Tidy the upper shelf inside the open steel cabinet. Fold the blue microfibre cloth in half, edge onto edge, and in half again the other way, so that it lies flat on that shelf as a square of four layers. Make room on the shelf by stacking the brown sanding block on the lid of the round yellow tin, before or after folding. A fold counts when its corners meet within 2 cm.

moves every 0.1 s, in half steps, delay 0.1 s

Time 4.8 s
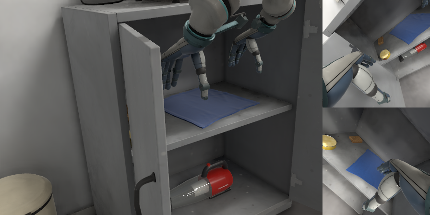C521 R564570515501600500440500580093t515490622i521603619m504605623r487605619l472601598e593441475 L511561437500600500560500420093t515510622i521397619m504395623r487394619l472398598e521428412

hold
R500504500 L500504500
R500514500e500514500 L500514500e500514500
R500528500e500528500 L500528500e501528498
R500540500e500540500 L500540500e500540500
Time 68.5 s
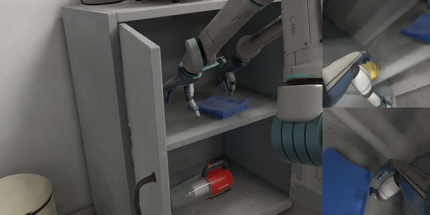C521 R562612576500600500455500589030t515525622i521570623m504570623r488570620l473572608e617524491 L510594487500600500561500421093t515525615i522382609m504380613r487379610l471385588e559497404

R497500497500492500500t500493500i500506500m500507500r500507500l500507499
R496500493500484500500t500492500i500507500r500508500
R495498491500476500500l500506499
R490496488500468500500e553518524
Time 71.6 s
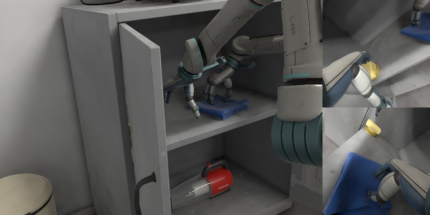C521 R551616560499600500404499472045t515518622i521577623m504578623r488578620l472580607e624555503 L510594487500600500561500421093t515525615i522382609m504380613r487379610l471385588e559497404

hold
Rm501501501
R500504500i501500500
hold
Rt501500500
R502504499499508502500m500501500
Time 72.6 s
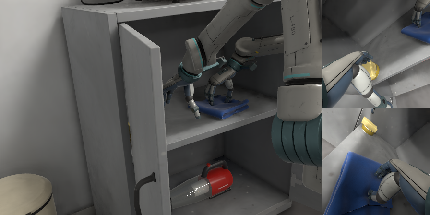C521 R552617560497600500401497485044t515519622i521578623m505578623r488578620l472580607e633551504 L510594487500600500561500421093t515525615i522382609m504380613r487379610l471385588e559497404

R513504494500536500500
R513504494500538500500t501504500i500505500m500498500r500498500l500498500
R512504497498536501500t501511498i500502500m500496499e535470490
R512504497498536501500t501516496i499497500m500495499e523470491
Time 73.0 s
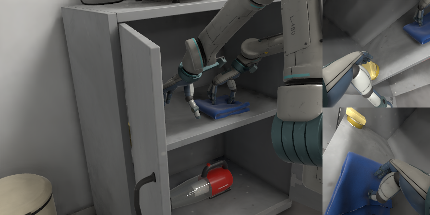C521 R554617559497600501400497509044t515520622i521579624m504578623r488578620l472579607e639545503 L510594487500600500561500421093t515525615i522382609m504380613r487379610l471385588e559497404

R511504495500538500500m500495499r500498500e513460488
R509504493500536500500t501505499i500497500r500498500l500499501
R509504495500534500500t500498501i500500499r500497500l500498501
R510504497500532500500t500495502i500502499m500499500
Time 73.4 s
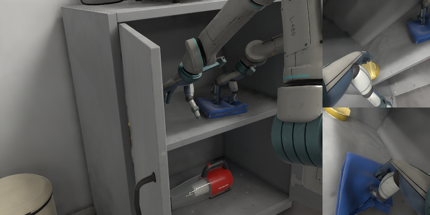C521 R556617558496600501408496538027t515533619i521577624m504574622r488575620l472577607e642534500 L510594487500600500561500421093t515525615i522382609m504380613r487379610l471385588e559497404

R510502497500528500500t500499501i500497499m500494500r500493500l500493500
R508504498499520498500t500499501i500497500m500495500
R504504499499512498500t500499501i500498500
Rt500497501l500499500
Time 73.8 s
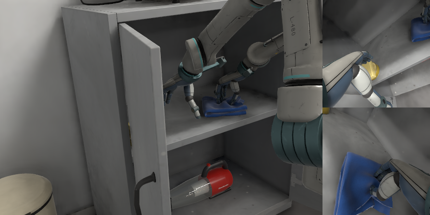C521 R558617558497600502416496554026t515532620i521575623m504570622r488569620l472570607e638527496 L510594487500600500561500421093t515525615i522382609m504380613r487379610l471385588e559497404

R502504499i500501500
hold
Rt500498501
Rt500498501i500501500m500500501
Rt500495501i500502500m500502500r500502500l500503500
R499502498498502501500t500489501i500503500m500507500r500508500l500508500
Rt500486501i500504500m500510500r500511500l501508499
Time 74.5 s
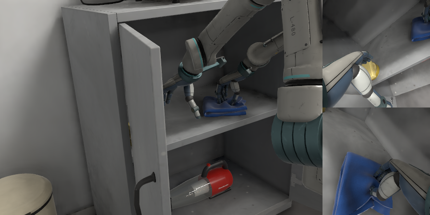C521 R558617558497600502417496556028t515529621i521576623m504570623r488569620l472571608e637526496 L510594487500600500561500421093t515525615i522382609m504380613r487379610l471385588e559497404

Rt500487500m500509500l500508499
Rt500490500i500503500m500507500l500505499
Rt500492500
Rt500493501
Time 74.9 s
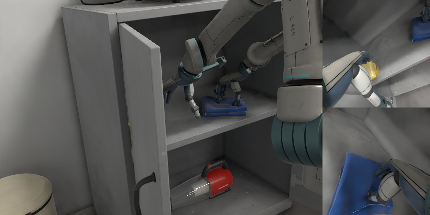C521 R558617557496600502418496557048t515517621i521580623m504580622r488579620l472581607e637526496 L510594487500600500561500421093t515525615i522382609m504380613r487379610l471385588e559497404

Rt501498500i500497500m500500501r500495500l500495501
Rt501506500i500494500m500497500
Rt501514498i500490499m500495499
Rt501514498i500491499m500495499r500497500l500498500e508508506
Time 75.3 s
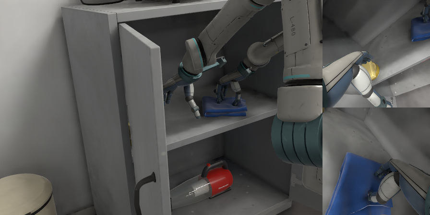C521 R558617557497600502418496557044t515519621i521576623m504579623r488576620l472577607e637526496 L510594487500600500561500421093t515525615i522382609m504380613r487379610l471385588e559497404

Rt501507499i500495500r500497500l500497500e520518511
Rt500501500i500497500m500496500r500494500l500495500e524524512
Rt500498501l500495500e526526511
R501502502t500498501m500497501r500495500l500495500e526528511
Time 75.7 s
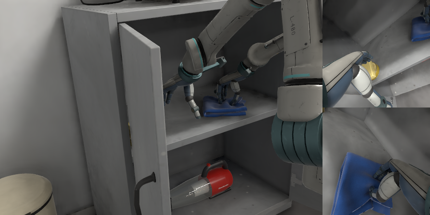C521 R558617557497600502417496556029t516528620i521570623m504574622r488571620l472573607e641529498 L510594487500600500561500421093t515525615i522382609m504380613r487379610l471385588e559497404

Rt500496501e526530511
R504502499500506500500r500497499l500498500e516512504
R507502496500514500500m500499500l500498500e496484493
R510504493499522498500e474458482
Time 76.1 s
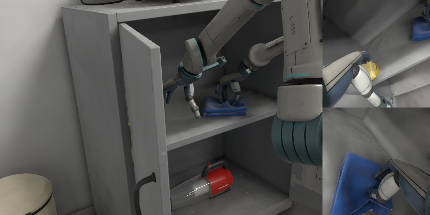C521 R559617557496600502420496560031t516525621i521569622m504572623r488567619l472568607e645532499 L510594487500600500561500421093t515525615i522382609m504380613r487379610l471385588e559497404

R512504492499530498500t500498501i500500501r500499500e452438472
R516504491499534498500e433428461
R518506491499536498500e415430450
R521506492499538498500t500499501i500499500m500498500r500498500l500498500e401440439
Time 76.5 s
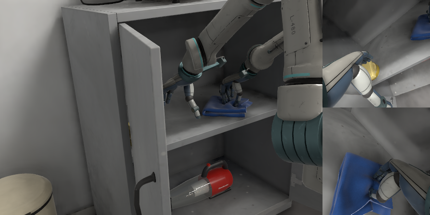C521 R562617555497600503437496577031t515524621i521569623m504572623r488566619l472567607e632518491 L510594487500600500561500421093t515525615i522382609m504380613r487379610l471385588e559497404

R521506492499538498500t500500501m500497500r500497500
R522506490499538498500i500498500
R525508486499538498500l500499500
R529508483499538498500t499499500i500498500m500498500r500498500l500498500
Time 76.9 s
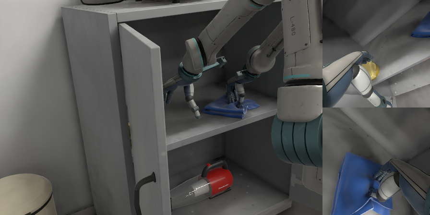C521 R566617554498600503457496590028t516526622i521568623m504570623r488564619l472566607e616511480 L510594487500600500561500421093t515525615i522382609m504380613r487379610l471385588e559497404

R530506483499538498500t499499500m500497500r500498500
R530506483499536498500i500498499r500498500
R528508482499532498500t500500501r500498500l501499500
R523508485499528498500
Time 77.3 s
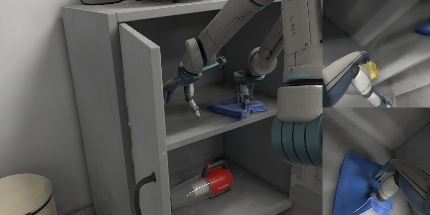C521 R572616550499600504483496598025t515527621i521566623m504568623r488562620l472564607e603510468 L510594487500600500561500421093t515525615i522382609m504380613r487379610l471385588e559497404

R515508487499520498500i500499500e488500487
R510508493498510499500e497500497
Re496502499
Rt499499500m500499500r500499500l500499500
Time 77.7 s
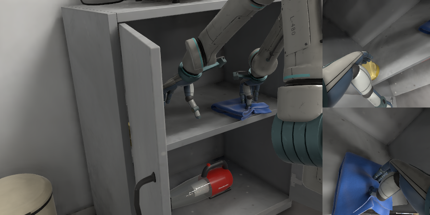C521 R575616548499600504495496600024t516528622i521566623m504568623r488562620l473563607e599509464 L510594487500600500561500421093t515525615i522382609m504380613r487379610l471385588e559497404

R499508498i500499500
hold
R499508498500500500500m500499500
Rt499498500i500501500m500501500r500502500l499503501
Rt500493500i500507500m500506500r499510500l499511500
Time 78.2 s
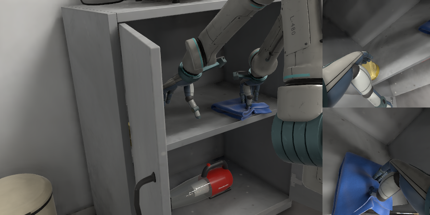C521 R575616548499600504495496600024t515528621i521566623m504568623r488562620l472563608e599509464 L510594487500600500561500421093t515525615i522382609m504380613r487379610l471385588e559497404

Rt500489501i500512500m500511500r500515500l500513500
Rt500489501i500512500m500511500r500512500l501511499
Rt500489501i500511500m500509500r500513499l501509499
Rt500490501i500508500r500511499l500507499
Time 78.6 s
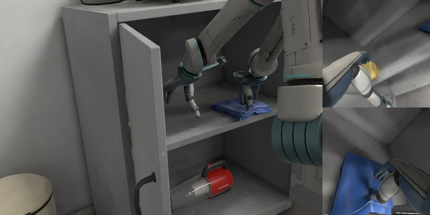C521 R575616548499600504495496600041t515521622i521577623m504578623r488575620l473576607e599509464 L510594487500600500561500421093t515525615i522382609m504380613r487379610l471385588e559497404

Rt500491501m500504500r500509499
Rt500491501
R499496498m500502500r500503500e512494505
R499482498t500501500i500498500m500499500r500492501l500496501
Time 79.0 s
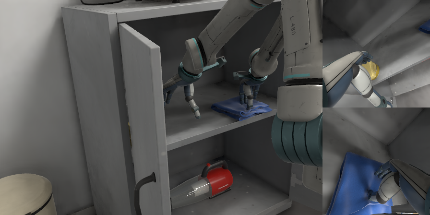C521 R575616548499600504495496600050t515516622i521581623m504581623r488585619l472582606e600509464 L510594487500600500561500421093t515525615i522382609m504380613r487379610l471385588e559497404

R501470496500496500500t501510498i500493500m500496500r500491501
R502460493502492499500t501520495i500488499m500494499
R505458488502488499500t500497500i500501500m500500501r500501500l500502500
R507460488502486499500t499490502m500502501l500504499
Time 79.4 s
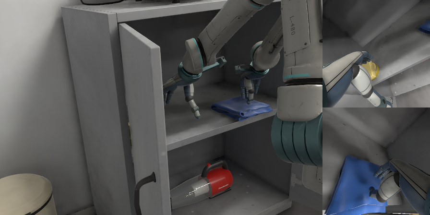C521 R575608547500600504490496599032t516528619i521573623m504577622r488577620l472578607e607503462 L510594487500600500561500421093t515525615i522382609m504380613r487379610l471385588e559497404

R505472490502490501500r500503500
Rm500501500
L500502500
hold
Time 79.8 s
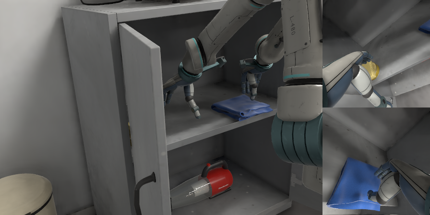C521 R576605545499600506485494599048t515516622i521579623m504580623r488580620l472582606e609501460 L510594487500600500561500421093t515525615i522382609m504380613r487379610l471385588e559497404

L500500500
R501502496498498501500
R504508491497492503500
R508514483495488506500
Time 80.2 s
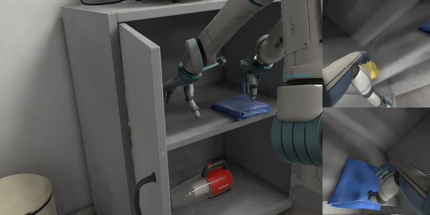C521 R576605545498600505484495599048t515516622i521579623m504580623r488580620l472582606e610501461 L510594487500600500561500421093t515525615i522382609m504380613r487379610l471385588e559497404

R510518478495484506500
R511518474496478509500e508496500
R513516471499476513500e516494504
R518514474504476513500e523494506
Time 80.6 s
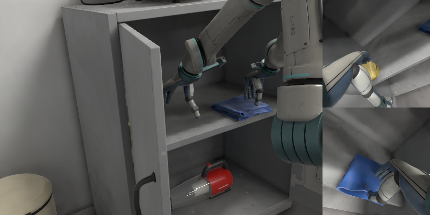C521 R578609540492600501471497596048t515516622i521580623m504580623r488580620l472582606e612500461 L510594487500600500561500421093t515525615i522382609m504380613r487379610l471385588e559497404

R520510476510476514500e525494507
R522504481517480514500e527494507
R528496488523484514500e527494507
R533494493526488509500e525494507
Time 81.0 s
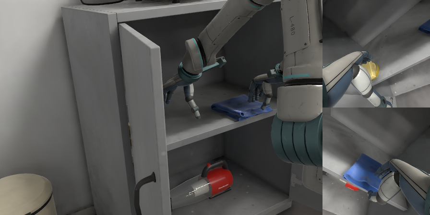C521 R583610535480597511456481588049t515516622i521580623m504580623r488580620l472582606e618498462 L510594487500600500561500421093t515525615i522382609m504380613r487379610l471385588e559497404

R536490496529494506500e523494506
R537490498528500502500e520496505 L500500500
R537490500525502499500e518498505
R534492501520502498500e514498504
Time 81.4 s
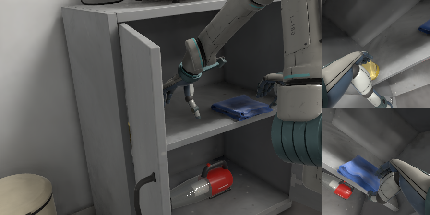C521 R591607535478593530455463581049t515516622i521580623m504580623r488580620l472582606e622497463 L510594487500600500561500421093t515525615i522382609m504380613r487379610l471385588e559497404

R525494501514504498500e509500504
R515498500510502497500e505500503
hold
hold
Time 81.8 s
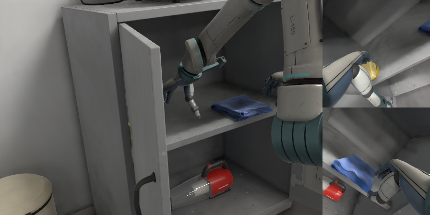C521 R595607535479590537455457579049t515516622i521580623m504580623r488580620l472582606e624497464 L510594487500600500561500421093t515525615i522382609m504380613r487379610l471385588e559497404

hold
R500510500505500503500
R501520498510500507500
R505532494518502512500
R507538494523502514500
